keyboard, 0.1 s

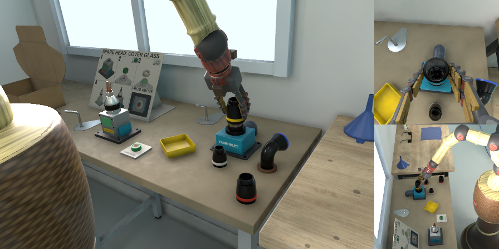R 121 371 873, 27 84 47, 87 0 -49, 58. Base. Camera 515, -4 43 90, 100 8 0

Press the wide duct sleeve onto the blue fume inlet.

> f5 x16
